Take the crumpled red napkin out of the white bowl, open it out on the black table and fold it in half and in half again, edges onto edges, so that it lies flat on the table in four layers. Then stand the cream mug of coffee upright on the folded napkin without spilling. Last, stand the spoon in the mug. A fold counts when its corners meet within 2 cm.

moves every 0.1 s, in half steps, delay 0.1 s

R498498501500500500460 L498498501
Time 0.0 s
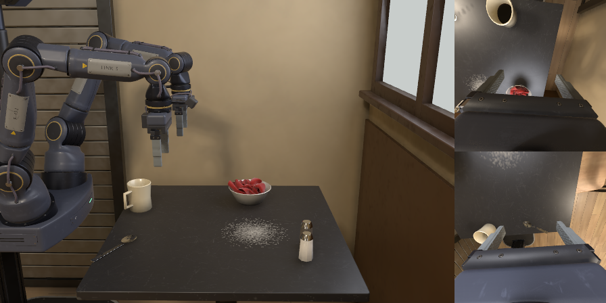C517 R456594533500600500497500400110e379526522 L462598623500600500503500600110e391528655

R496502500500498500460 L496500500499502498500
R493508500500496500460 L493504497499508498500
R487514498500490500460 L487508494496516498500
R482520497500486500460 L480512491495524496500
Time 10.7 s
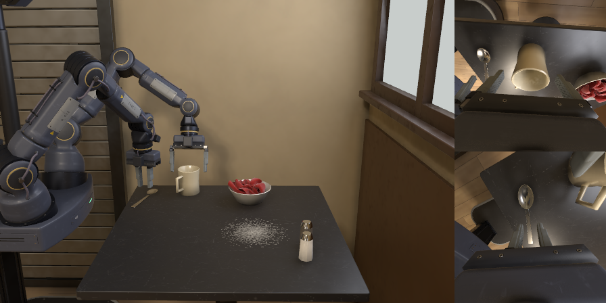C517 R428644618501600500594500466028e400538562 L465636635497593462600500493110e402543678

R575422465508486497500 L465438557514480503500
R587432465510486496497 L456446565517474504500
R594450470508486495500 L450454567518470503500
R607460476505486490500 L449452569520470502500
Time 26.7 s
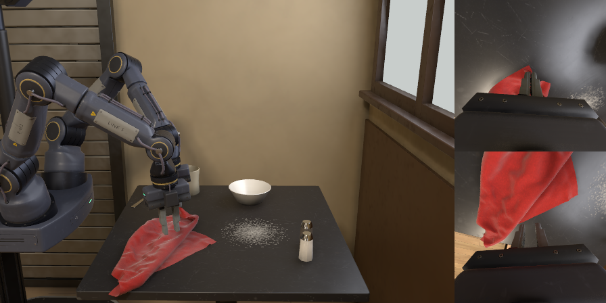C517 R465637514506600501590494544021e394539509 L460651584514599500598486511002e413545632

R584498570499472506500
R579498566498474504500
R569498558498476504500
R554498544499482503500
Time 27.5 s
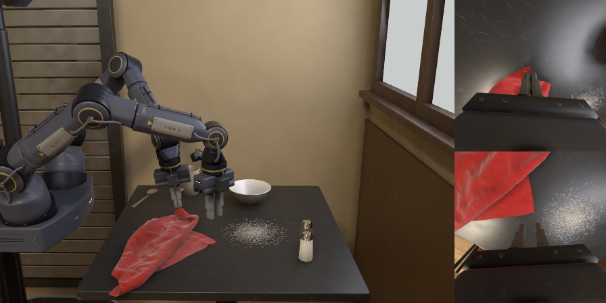C517 R491637534499600500573500568021e417556521 L460651584514599500598486511002e413545632

hold
hold
R494516509500498500500
R489536516500496500500
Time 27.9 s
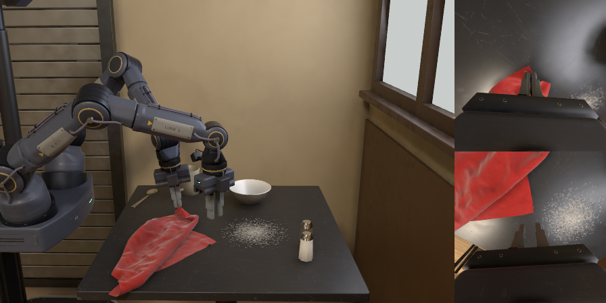C517 R491637534500600500573500568021e417555521 L460651584514599500598486511002e413545633

R485554521500494500500
R487558520499496498500
R491560515
R494554509500498500500
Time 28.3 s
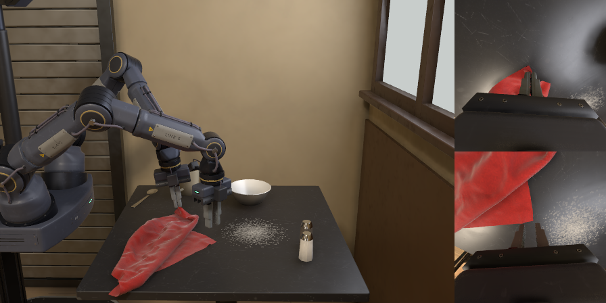C517 R489647538500600500571500570021e418557522 L460651584514599500598486511002e413545632

R495546503
R498538501
R498522501
R498506501
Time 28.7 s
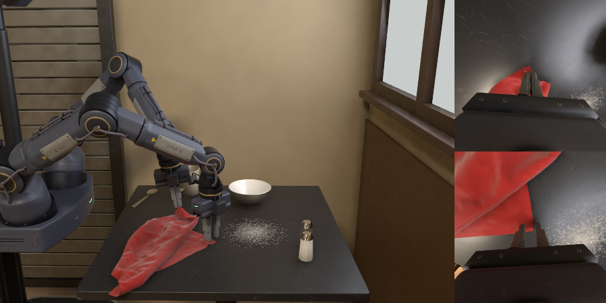C517 R488657539500600500570500571021e421562522 L460651584514599500598486511002e413545632

hold
R499498503499500498479
hold
R498498501500500500500
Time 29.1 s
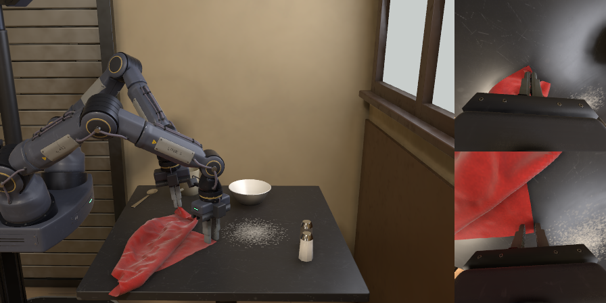C517 R488658539500600500570500571021e421562522 L460651584514599500598486511002e413545632

hold
hold
hold
R500496500 L498496501499500498500
R505482497501504494500 L507482500497502495500
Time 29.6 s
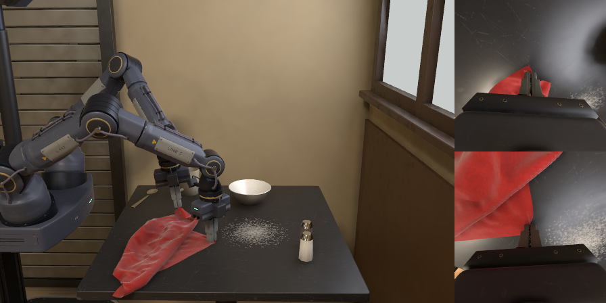C517 R488658539500600500570500571002e421562522 L460651584514599500598486511002e413545632

R509462492501508490500 L517462501496502490500
R516434483503512482500 L531438500495502484500
R522414479503516475500 L541418498493504478500
R526398474504520472500 L549404495492504472500
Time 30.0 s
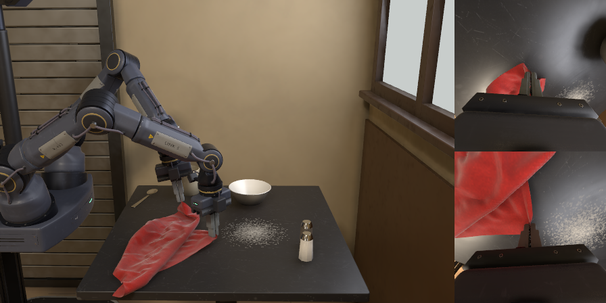C517 R490652537507600501574495568002e418557521 L464644584520598497598480510002e411541635

R528394473503520470500 L552398496491504470500
R530392472504522469500 L553396495491504470500
R529388470504522469500 L554392497491506470500
R529390470504522469500 L553396495492506472500
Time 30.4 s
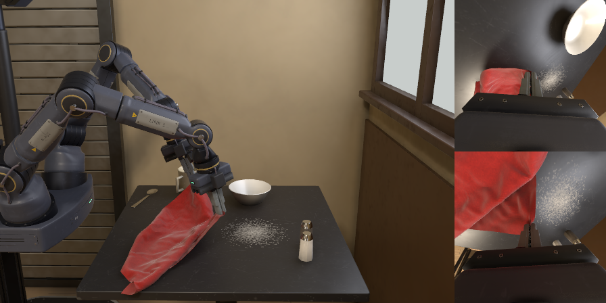C517 R496631531528596501580477556002e408546518 L474624583539592491592462509002e403535639

R530392469503520470500 L556398496491504470500
R534392464504522469500 L562400494491504470500
R536392459504522469500 L566402497492504472500
R540396454504520469500 L572406498493504474500
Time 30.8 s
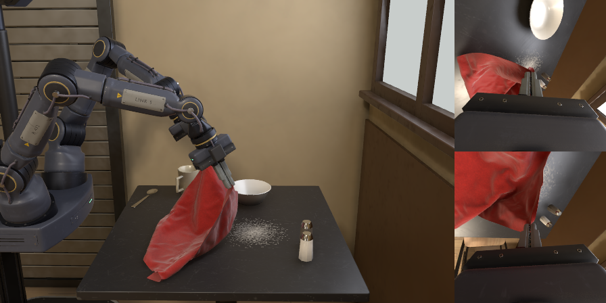C517 R503609524547588498580458543002e399539517 L486603581556582484583445509002e399532642

R541402453503518470500 L573412497492502476500
R544406449502520473500 L577416495492502476500
R547404443502520473500 L581414494492504476500
R547410443504518472500 L582418496493504478500
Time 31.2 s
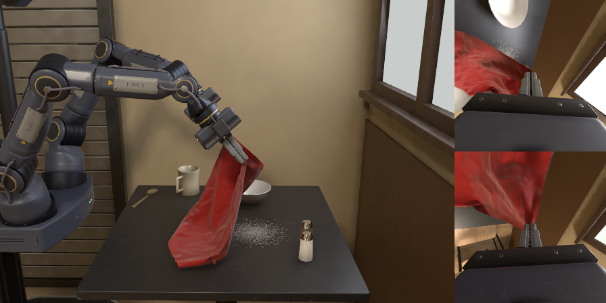C517 R512588514564577492575441530002e396537516 L502585580568570479573432510002e401533642

R547410440504518472500 L582418496493502478500
R549408439504520472500 L582416496492502476500
R547412440502520473500 L580418495492504476500
R543418445502518473500 L574424499493504478500
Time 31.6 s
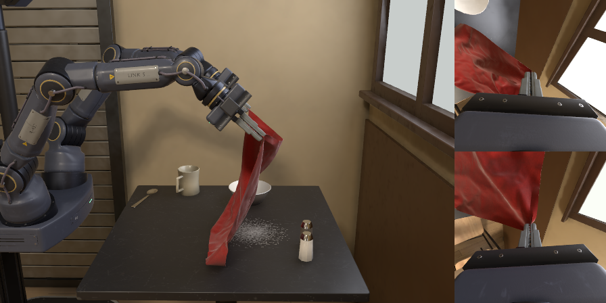C517 R522570502575564485566427519002e400540516 L519568579577558474563423512002e409539639

R538426451502516477500 L564434498495502480500
R527444464501512483500 L546450498496502486500
R517464478500506488500 L528466499496502490500
R506482491500504493500 L510482501
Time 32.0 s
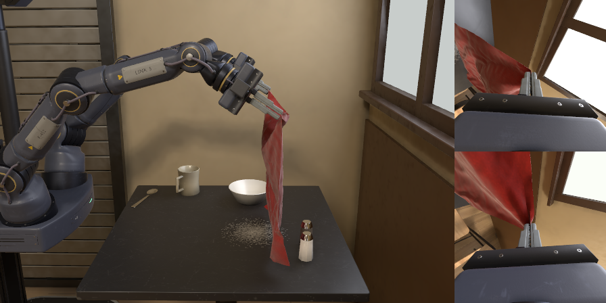C517 R530556492582552477556418511002e407546517 L532556578583548471553416513002e417549632

L501492502
hold
hold
hold
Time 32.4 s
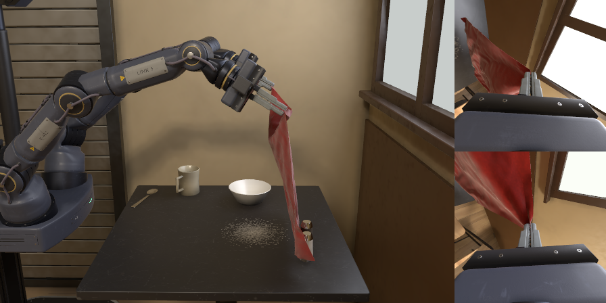C517 R531554490583550476553416510002e408547518 L534553578584546470551415514002e418551630

hold
hold
hold
hold
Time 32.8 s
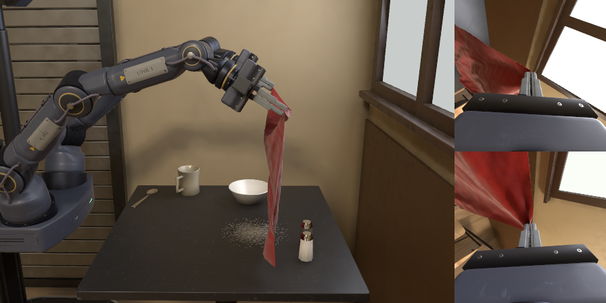C517 R531554490583550476553416510002e408547518 L534554578584546470551415514002e418551630

hold
hold
R487504501501500506500 L486506504501500506500
R472514501504500514500 L473514505504500514500
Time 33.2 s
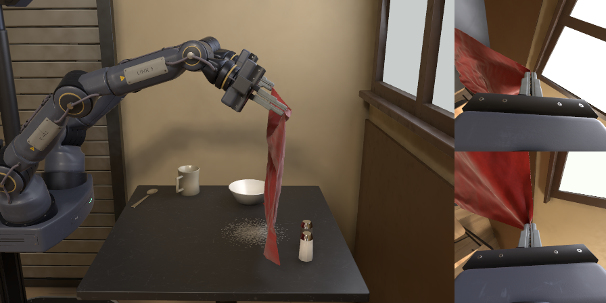C517 R531554490583550476553416510002e408547518 L534554578584546470551415514002e418551630

R455524500506500525500 L457524506508500524500
R443534500507500531500 L443534507511500529500
R438540499508500535500 L437540509512500535500
R433542499509502537500 L434542511512500538500
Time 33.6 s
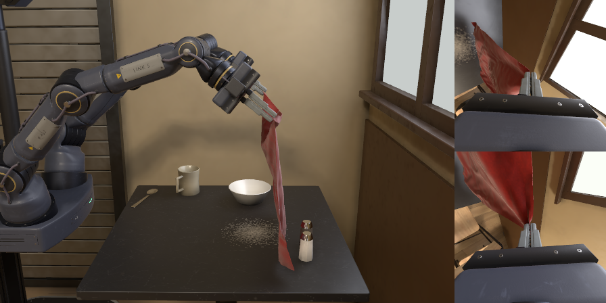C517 R524558490575563478565424507002e406545517 L527558579576558472563423510002e416548631

R434542501510502539500 L434544508512502538500
R433544502509502537500 L434544508512502535500
R433548502507500526500 L433548506509500525500
R432552500505500516500 L433552506507498515500
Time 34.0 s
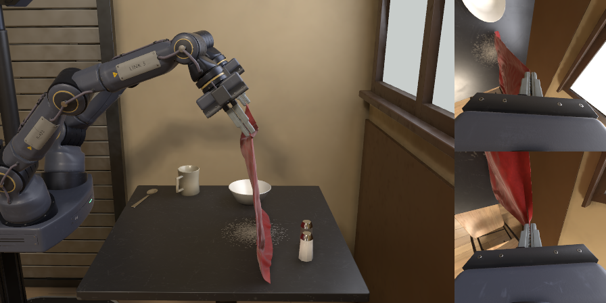C517 R511567490556581482582443502002e405545516 L514568580559578477580441504002e415547631

R426560501505500508500 L425562509506500510500
R420570505504498507500 L422570506506500510500
R416578505505498508500 L416578505506500510500
R414580506505498508500 L413580504506498510500e470474531
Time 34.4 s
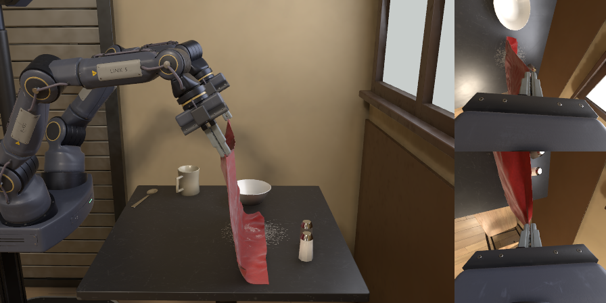C517 R497580490549586485587450501002e391536511 L500580581552584482585448502002e407538639

R416578505505500508500 L416578505506498510500
R416580505505500508500 L416582505508500509500
R413580504505500508500 L413580504508500509500
R416578505507498507500 L416578505506500510500
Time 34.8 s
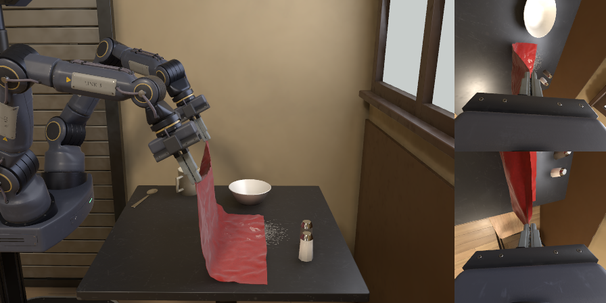C517 R480597490544589489589455499002e377530509 L483597582546588486588453500002e401533645

R413580504507498507500 L413580504506498510500
R416578505505498508500 L416580505506498510500
R413580504505500508500 L413580504508500509500
R418578504505500508500 L416578505508500509500
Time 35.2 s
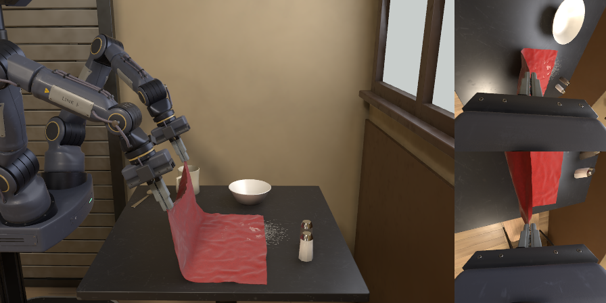C517 R463614491540591493592460498002e369528508 L466614582541591491591459499002e396530644

R417578502505500508500 L416578505506500510500
R413578504505498508500 L413580504506498510500
R418576504505498508500 L418576504505498508500
R423572505505500508500 L422572504505500508500
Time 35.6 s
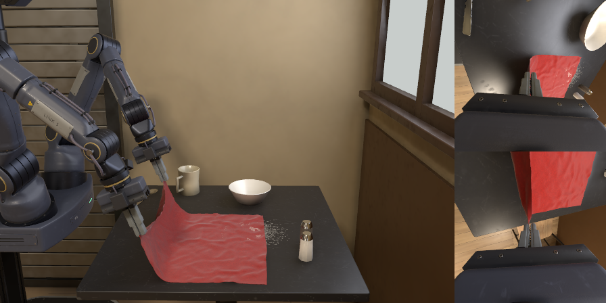C517 R446630491535594497594465497002e364527507 L448630583535594496594465498002e395530640

R428568505504500510500 L428568505505500511500
R434560503503500512500 L435562505503500512500
R441554504500500514500 L441554504501500513500
R444552504500500514500 L443552503500500514500
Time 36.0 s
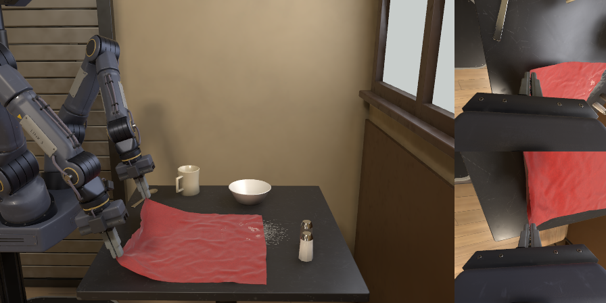C517 R431645492529596499596471497002e365528505 L434644584528596499596472497002e396531633

R448548504500500514500 L446550503500500514500
R454540502500500512500 L454540502500500512500
R468526501501500509518 L471528502501500509518
R482512502 L485512502
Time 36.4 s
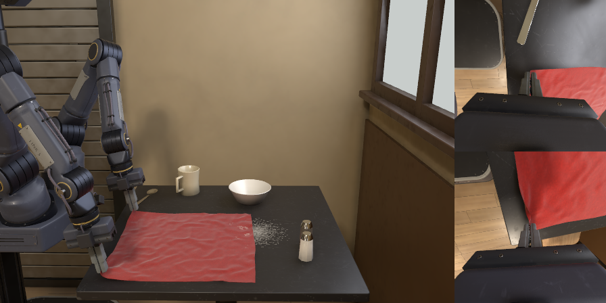C517 R421655492519598499598481497002e369530503 L423654584519598499598481497002e399533629

hold
hold
hold
L498500501
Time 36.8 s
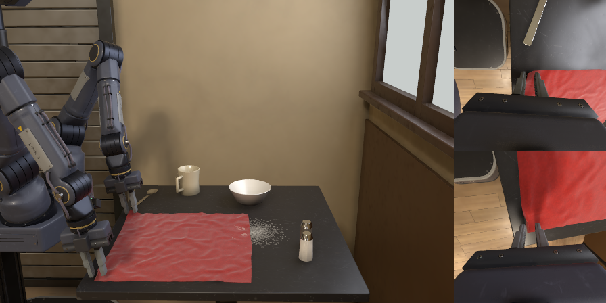C517 R419656492517598500598483497020e370531503 L422656584517598500598483497020e400534628

R499496503499500503500 L498498501499500503500
R499492503500500507500 L498492501500500507500
R500486500500500514500 L499486503501500513500
R497482499500500519500 L499482503500500519500
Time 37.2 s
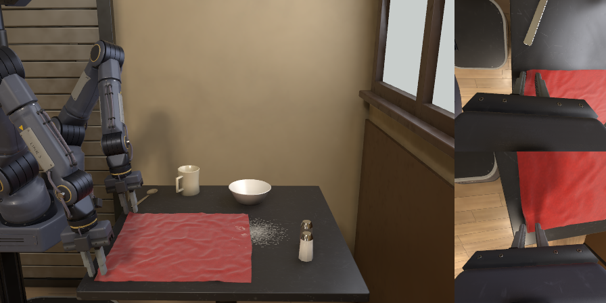C517 R419656492515599500599485497020e370531503 L422656584515599499599485497020e401535629

R498482501500500519500 L498482501499500522500
R499484503501500516500 L498486501499500517500
R499488503500500512500 L498490501500500512500
hold
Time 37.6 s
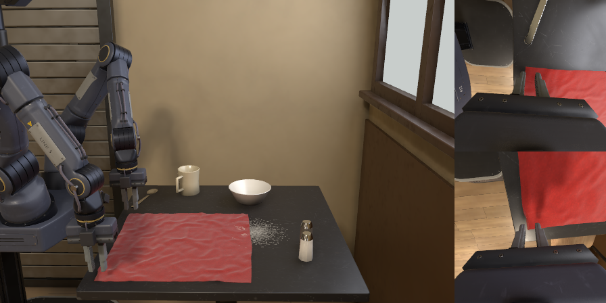C517 R419653492502600500600498497020e372531504 L422652584502600499600498497020e406537636

hold
hold
R493512500 L493512504
R488526500 L489526509
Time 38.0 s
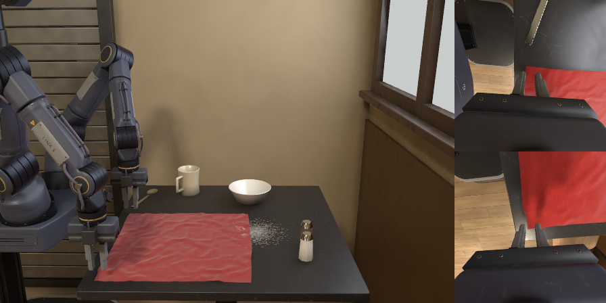C517 R419652492500600500600500497020e373531504 L422652584500600500600500497020e406537637

R489532502 L491532508
R494526501 L494528506
R498514501 L495516503
R498504501
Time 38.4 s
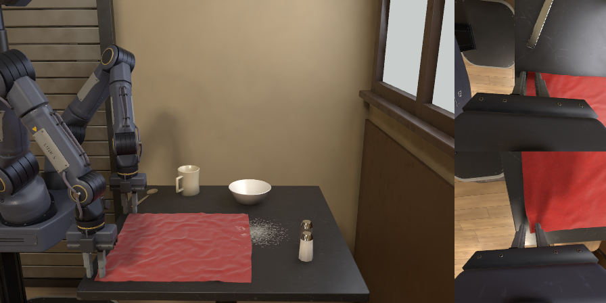C517 R417658492500600500600500497020e376533503 L420658585500600500600500497020e408539634

hold
R498500501500500500480 L499500503500500500480
hold
hold
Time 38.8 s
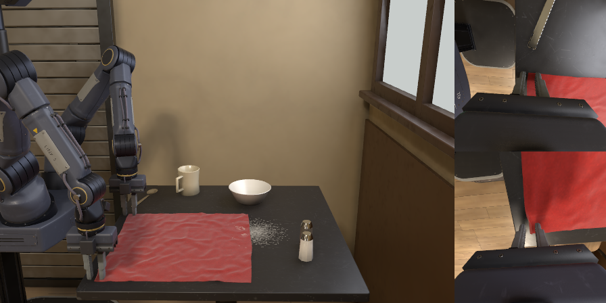C517 R417658492500600500600500497020e377533502 L420658585500600500600500497020e408539634

hold
hold
hold
R498496501 L498496501
R498476501 L498476501
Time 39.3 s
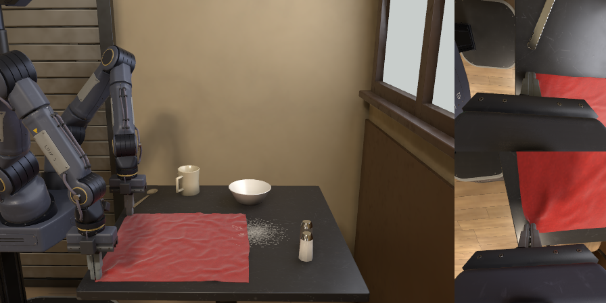C517 R417658492500600500600500497002e377533502 L420658585500600500600500497000e408539634

R498450501 L498450501
R497416502 L498418501
R495394503 L496396500
R492384503 L493384500
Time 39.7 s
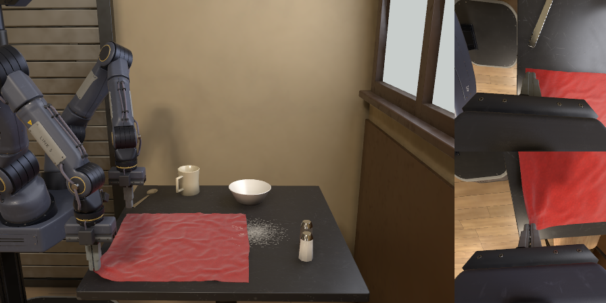C517 R417649492500600500600500496002e369529505 L420649585500600500600500497000e404535639

R489382502 L489382502
R488382503 L487382501
R486382504 L487384501
R485386502 L486388500
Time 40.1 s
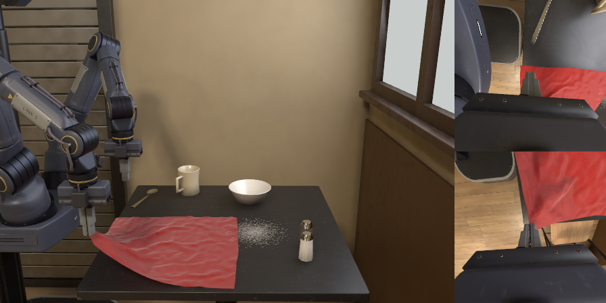C517 R416625492500600500600500497002e352524512 L418625585500600500600500497000e392528649

R488396503 L487396501
R489424502 L491422501
R494448501 L494448501
R497472502 L496474500
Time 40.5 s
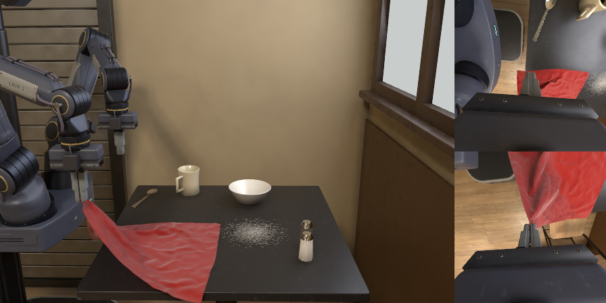C517 R413605492500600500600500497002e342523516 L416605585500600500600500497000e384525654

hold
hold
hold
hold
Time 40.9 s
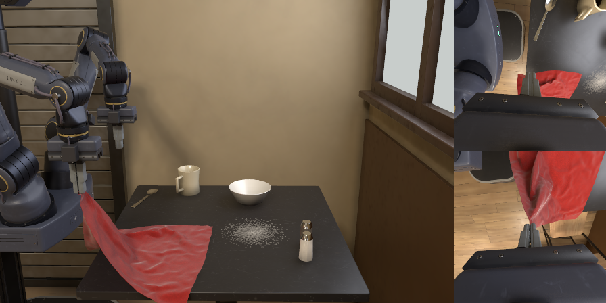C517 R413601493500600500600500497002e341523516 L416601585500600500600500497000e383525654

hold
hold
hold
hold
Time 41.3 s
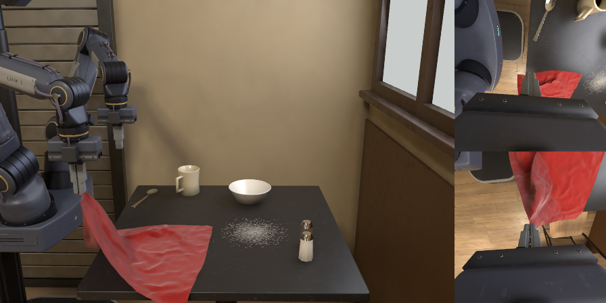C517 R413601493500600500600500497002e341523516 L416601585500600500600500497000e383525654

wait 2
L512508497500500500521
L530520491
L555538482
L571550475499502498500
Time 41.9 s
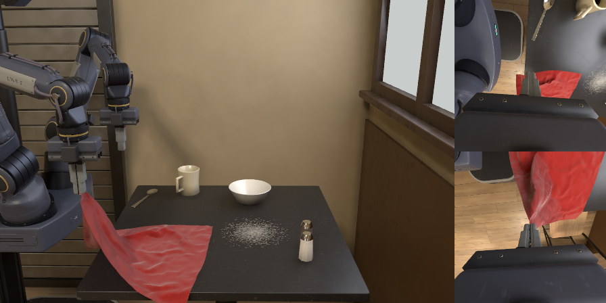C517 R413601493500600500600500497002e341523516 L419603584499600500600501497000e386525652

L585558471
L591562469
L593562468500502500500
L593562468
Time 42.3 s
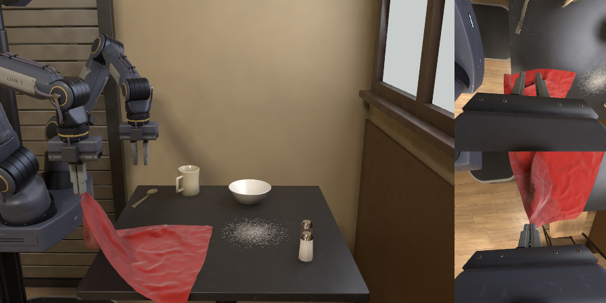C517 R413601492500600500600500497002e341523516 L435615578500600500600500496021e399532643

L593562468
L591562469
L594564470501502497500
L591562469
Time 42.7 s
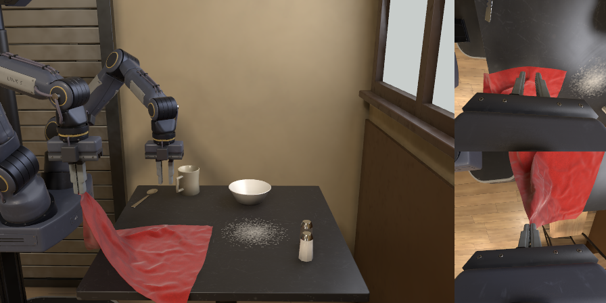C517 R413601492500600500600500497002e341523516 L455628571499600500600501495021e413544632

L595562467499502498500
L591560469
L579560472
L563558477499502498500
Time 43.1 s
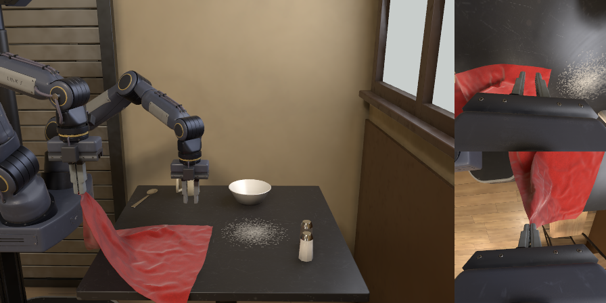C517 R413601492500600500600500497002e341523516 L474641565499600500600501494021e424562621

L546556483
L531552490
L519546493
L514540496
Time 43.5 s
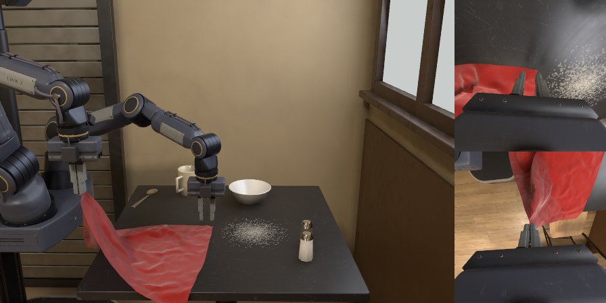C517 R413601492500600500600500497002e340523516 L485653561499600500600501493021e428578612

L506522499
hold
L498502501499500498479
hold
